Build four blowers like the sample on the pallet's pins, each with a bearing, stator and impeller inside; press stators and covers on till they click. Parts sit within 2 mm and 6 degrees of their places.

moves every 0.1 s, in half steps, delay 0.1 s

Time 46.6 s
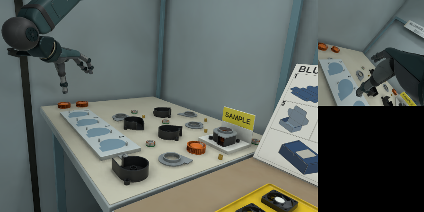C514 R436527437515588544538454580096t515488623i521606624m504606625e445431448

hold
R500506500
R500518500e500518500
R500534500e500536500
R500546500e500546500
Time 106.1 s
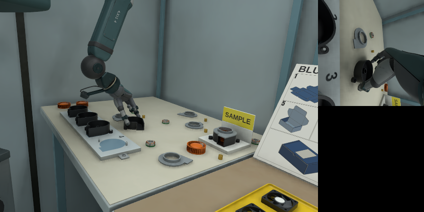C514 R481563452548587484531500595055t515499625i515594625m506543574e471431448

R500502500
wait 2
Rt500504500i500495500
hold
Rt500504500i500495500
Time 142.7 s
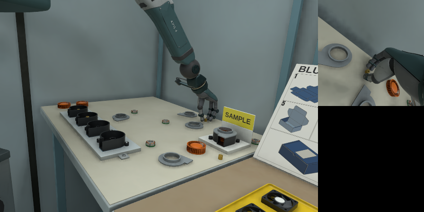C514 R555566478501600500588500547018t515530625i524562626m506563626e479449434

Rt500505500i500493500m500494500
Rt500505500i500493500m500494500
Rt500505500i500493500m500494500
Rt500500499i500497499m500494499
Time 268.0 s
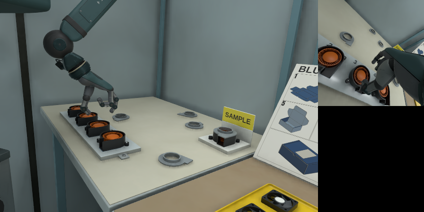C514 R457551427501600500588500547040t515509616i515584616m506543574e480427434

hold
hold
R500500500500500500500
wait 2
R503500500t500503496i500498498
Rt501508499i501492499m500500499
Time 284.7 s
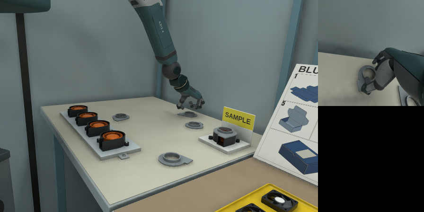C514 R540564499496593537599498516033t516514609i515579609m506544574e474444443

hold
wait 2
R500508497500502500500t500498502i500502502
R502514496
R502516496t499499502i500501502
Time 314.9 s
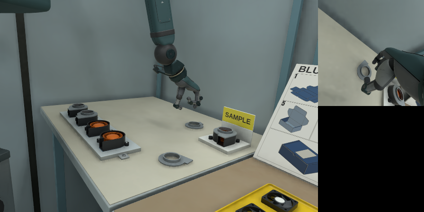C514 R535554460501600500591499542033t516514609i515580610m506544574e480420431

R519546499
R504532499
R499516498
hold
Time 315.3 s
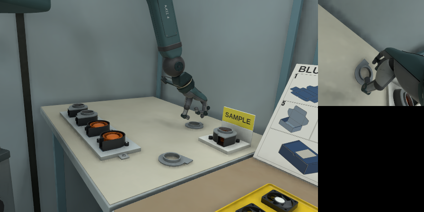C514 R540564461502600500591498542033t516514609i515580610m506544574e482431430

hold
hold
hold
R500504500497496500500t500498502i500502502
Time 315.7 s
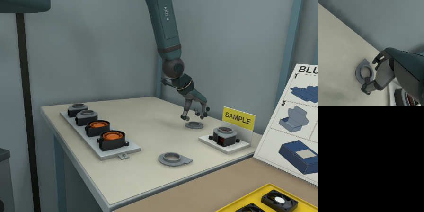C514 R540564460502600501591498542033t516514609i515580610m506544574e482432430

R500508497494492499500
R499514498496494498500
R500516500
R500516500
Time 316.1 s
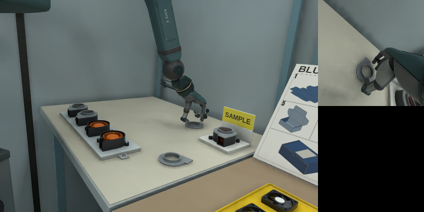C514 R540566460503600498589498545036t515512610i515582612m506544574e482433430

R500514500
R500508500
hold
hold
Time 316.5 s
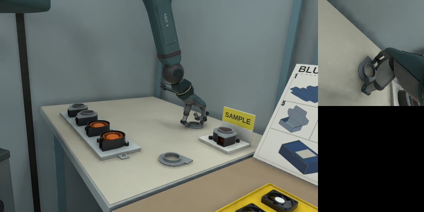C514 R540569460503600498589498545036t516512610i515582612m506544574e482436430

hold
R500506500t501505496i501495496
R500510500
Ri500495497
R500502500499498498500t500505499i499501500
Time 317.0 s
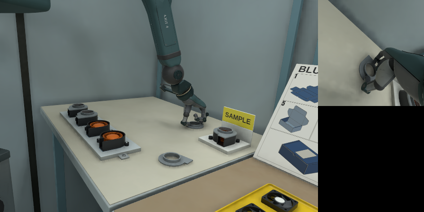C514 R541570460503600498589498545029t516517607i516577608m506544574e482437430

R500500500496494498500t500505500
R500500500492488496500t500501500i501498499
R500500500488482494500i501495499m500500498
R500500500487478492500m500500497
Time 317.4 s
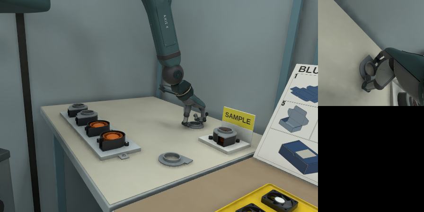C514 R541570460506600494586498551027t516519607i516578608m506544574e482437430

R500500500490482493500t500502499m500500497
R498500501494488495500m500500497
hold
hold
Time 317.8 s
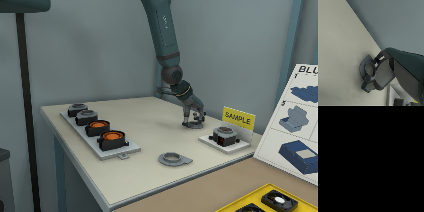C514 R541570460512599488580498560027t516519606i516576608m506544570e482437431

R500500500500500500500
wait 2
Rt500501500i500499500
R500498500t500499500i500499500
Rt499498501i500502500
R502498499t499497502i499503502
R502492499
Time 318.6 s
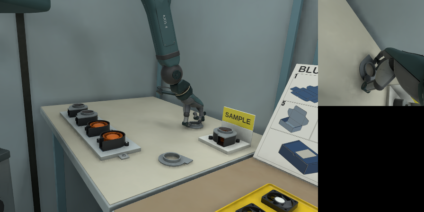C514 R541570460512599488580498560028t516517607i516577608m506544569e482437431

R500486500t500498501m500500501
R498486501m500500503
R497488500500498500500m500500504
R499492498
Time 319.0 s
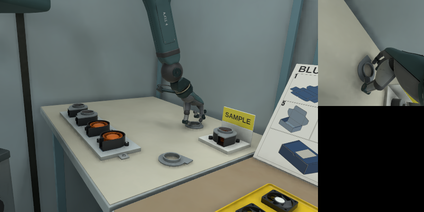C514 R541567460512599488580498560032t516515609i515580610m506544571e482435431

Rm500500502
R500500500500500500500
hold
R500500500
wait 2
R501500502t499498502i500502502
hold
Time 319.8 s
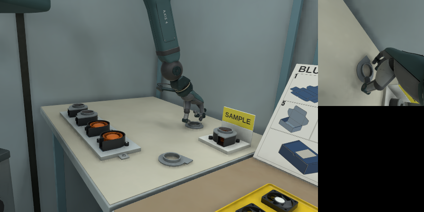C514 R541566460512598488579498561033t516514609i515580610m506544574e482434431

R500506503
R500510503
R500512500
R500510500
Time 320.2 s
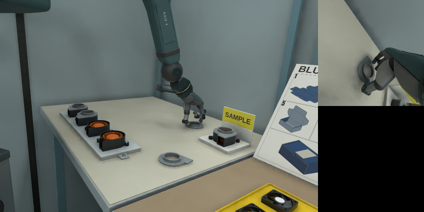C514 R541568460512598488579498561035t515513610i515582612m506544574e482435431

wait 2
R500502500
hold
Rt501500501
hold
Rt502505496i501495496
R500506500t501505496
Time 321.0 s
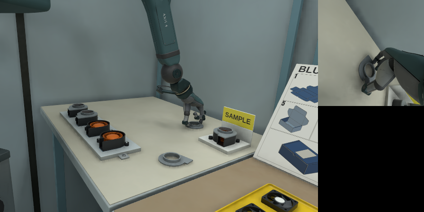C514 R541569460512598488579498561035t515513611i515581611m506544574e481436431

R502510499i501495497
Rt500504499i500496499
Rt500501500i500499500
R500502500t500502499i500498499m500500499
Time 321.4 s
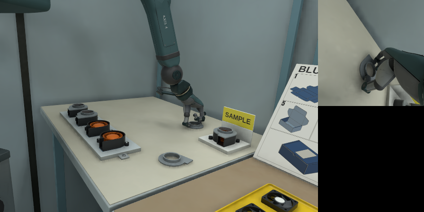C514 R541570460512598488579498561028t516518607i516576607m506544574e481438431

Rm500500497
Rt500503500
Rt500502500m500500497
Rt500503500i500497500m500500497
Rt501505499i501494499m500500497
R500498500t501507499i501493499m500500497
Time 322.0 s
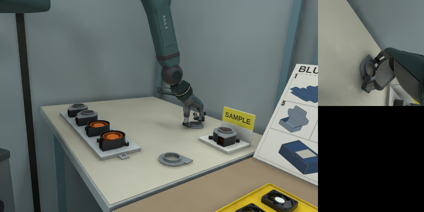C514 R541570460512598488579498561027t516518606i516576607m506544569e481438431

R500484500m500500497
R500464500m500500497
R500436500m500500497
R500416500501502502500
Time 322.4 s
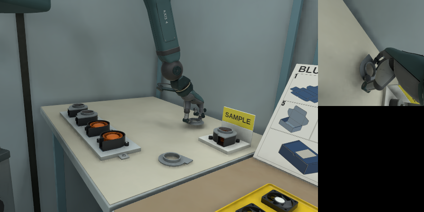C514 R541564460512598488579498561026t516518607i516575607m506544565e482434431

R496424498504510509500t500507498m500501498
R490440493508520519500
R485444489514536527500
R477446485517548534500
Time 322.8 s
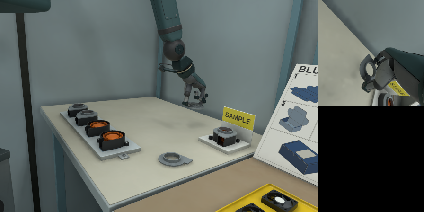C514 R539549459502600492586502551027t516519607i516576608m506545563e480418430

R459460478518558539500
R445480471518564542500
R435494468515566541500
R431500466512568538500
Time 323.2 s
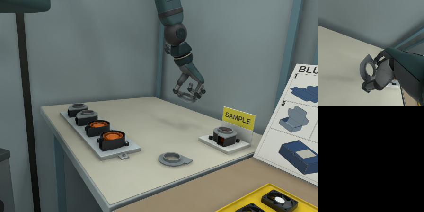C514 R528542455474596511596525511027t516519607i516576608m506545563e478406427

R428502465510570537500
R428502465504570536500
R426502465501570536500
R424502466497570534500
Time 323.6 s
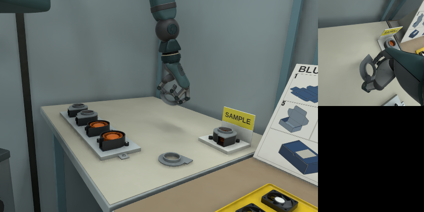C514 R511541448462586535580550466027t516519607i516576608m506545563e477401425

R421502466493572532500
R421502466489572530500
R421502468487570529500
R417502471481570528500
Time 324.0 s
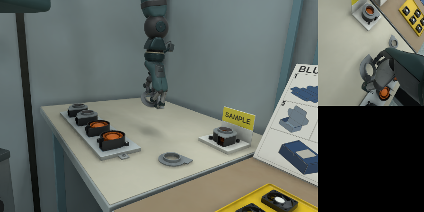C514 R495541441467579551537561430027t516519607i516576608m506545563e476398424

R415500470475570527500
R415498470471568525500
R413498471465566523500
R413500474461564521500
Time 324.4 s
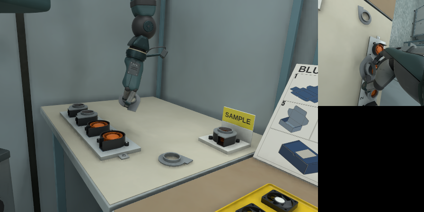C514 R477541434479584550484547413027t516519607i516576608m506545563e474396426

R418506478456558517500
R426516479453554514500
R445534485457544509500
R464548491460536506500
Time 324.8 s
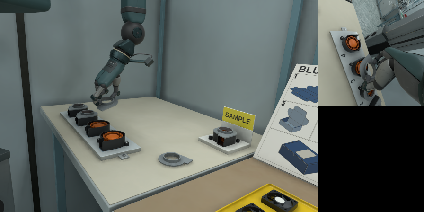C514 R460544429486595528443515420027t516519607i516576608m506545563e472399433

R477552495469526505500
R483548497477518502500
R490538497488510501500
R496530498496504501500
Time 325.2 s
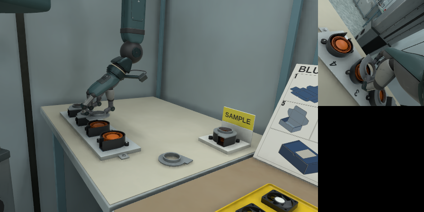C514 R455555427487599509429497430027t516519607i516576608m506545563e473414441

R500516500
hold
R500500500
hold
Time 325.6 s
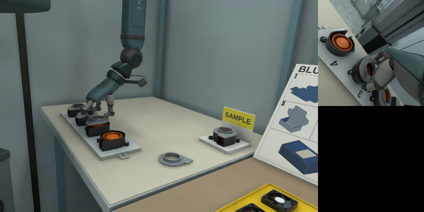C514 R455558427487599508428496430027t516519607i516576608m506545563e474418441

hold
hold
R498506501499502498500
R500510503495504496500
R500512503496504498500
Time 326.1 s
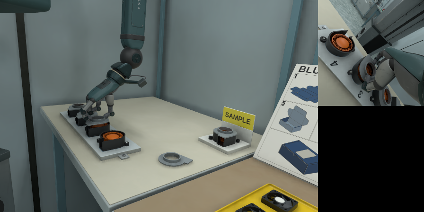C514 R455558427488599508428497431027t516519607i516576608m506545563e474419442

R500514500
R500512500
R500512500
R500514500
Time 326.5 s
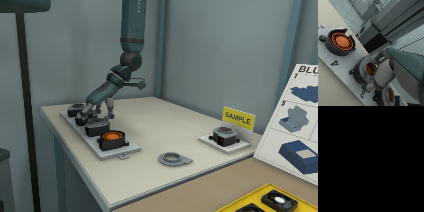C514 R455560427489599506427496432027t516519606i516576607m506545563e474421442

R500516500
hold
R500514500500500500500
hold
hold
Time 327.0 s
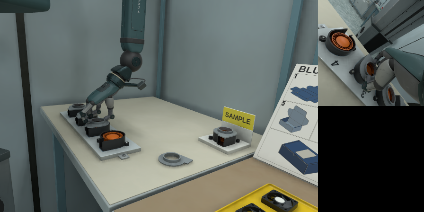C514 R455560427489599506426496433026t516520606i516576606m506545563e474421442

R500506500t500503500i500496500
R500498500t501500500i500499500
R500498500t499498500i500502501
Rt499497501i499503503
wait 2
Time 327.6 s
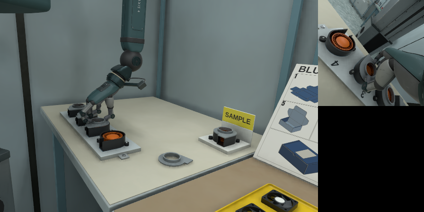C514 R455560427489599506426496433029t515518606i516578607m506545563e474421442

hold
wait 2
R500502500t502503499i500501500m500499511
hold
Rt502506499
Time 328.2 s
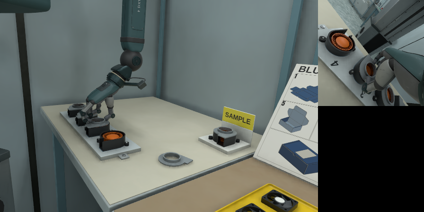C514 R455560427489599506426496432030t515517607i516578608m506544566e474420442

hold
Rt500499500i500499500
Rt499500500i500497499m500500498
Rm500500497
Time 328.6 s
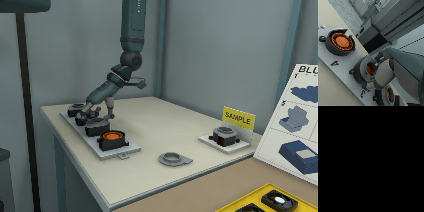C514 R455560427489599506426496432027t517520606i516579608m506544574e474421442

R503500500t500501500m500500497
R503502500m500500497
Rt501502500
Rm500500498
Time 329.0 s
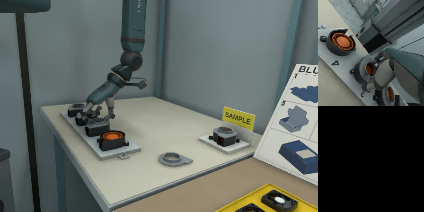C514 R456560427489599506426496432027t516519606i516578607m506544570e474421442

R500502500
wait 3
R500504500t500504499i500496499
R500506500t501506499i501494499m500500498
R499508498m500500497
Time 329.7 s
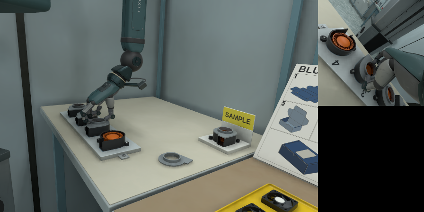C514 R456560427489599506426496432026t516520606i516577607m506544568e474421442

R499510498t501506499m500500497
R499512498m500500497
Rm500501498
R499514498i501494499m500501498
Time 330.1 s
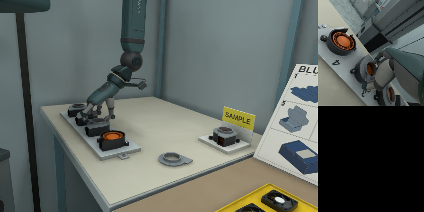C514 R456561427490599506426497433026t516520606i516577607m506544564e474421442

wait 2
R499504498498500501500t500503500i500497500
R499496498t501500500i500500501m500500501
R499496498t499498501i500502502
Rt499497501i499503503
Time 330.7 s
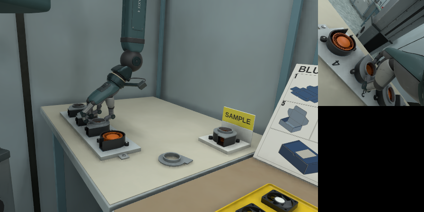C514 R456560427490599506426497433027t516519606i516577608m506545563e474421442

hold
hold
R500486500
R500468500502500499500
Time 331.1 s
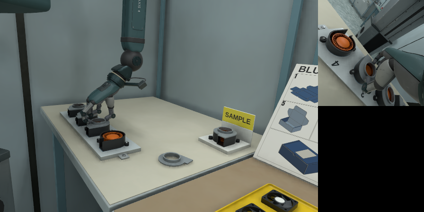C514 R456560427489599506426496433031t515517607i515579610m506545564e474420442

R505454497508498497500t500499501i500499499m500499504
R510448490515496497500t500498501i500499499m500500506
R522444482524492493500i500500499m500500506
R530444476533486488500m500500505
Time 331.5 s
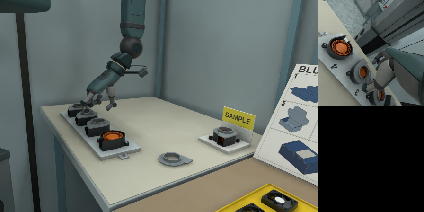C514 R457549426492599514428504431032t515515608i516579609m506544569e474410439

R541460468539482479500m500499504
R553480457540478474500m500499503
R565494451539472465500
R576500448533464454500
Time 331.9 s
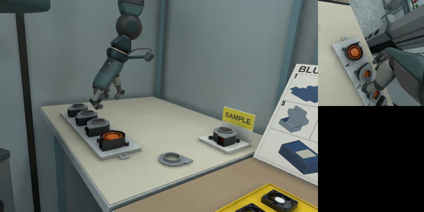C514 R468542419503591542442536427032t515515608i515580609m506543573e476396421

R576504448524456448500
R575502451513452446500
R577502452502450447500
R575502451493448449500
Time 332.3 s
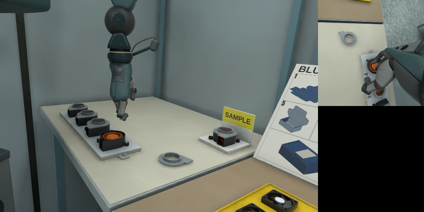C514 R485542408517579559487561422032t515515608i515580609m506543574e479394402

R573502450484448450500
R569500453477450450500
R567502457471452452500
R564506459466454456500
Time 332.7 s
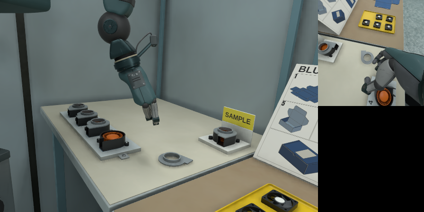C514 R501541398523579557539546420032t515515608i515580609m506543574e482399391

R554522466465460461500
R543542474466464466500
R532552482469472473500
R521556488476480480500
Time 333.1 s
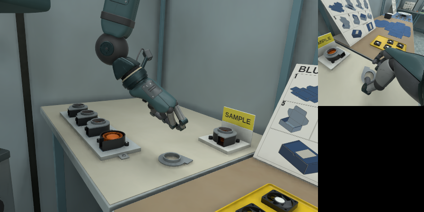C514 R512548391530585543570511430032t515515608i515580609m506543574e486412385

R511564492485488486500
R505566497493494493500
R502552499
R500532500
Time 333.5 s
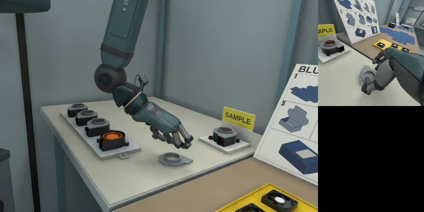C514 R515561389533587537576498435032t515515608i515580609m506543574e489429384

R497514500
R499504498
hold
R500500500
hold
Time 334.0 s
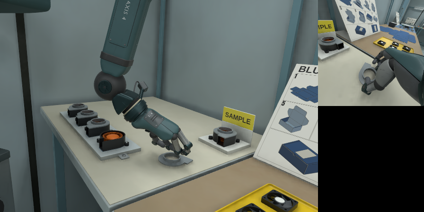C514 R515564389534587537576498435032t515515608i515580609m506543574e489433384

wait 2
R500508497t500498503i500502503
R500518497
R499520498i500501502
R499516498
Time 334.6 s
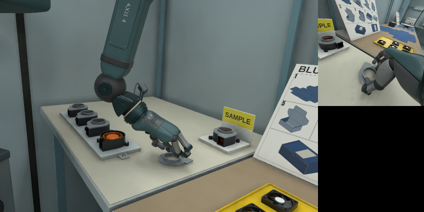C514 R515566389533587537576498435035t515513610i515581612m506543574e489435384

R499514498
R500510500
R502506499
R502504499500500500500
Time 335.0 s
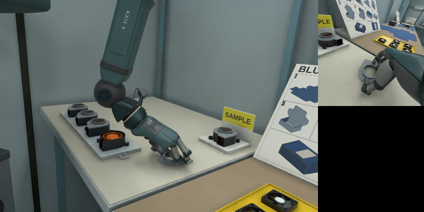C514 R515568389533587537576498435035t515513611i515581612m506543574e489438384

hold
hold
R503508500t501505496i501495495
R504510502
R503508500t500504497i501496497
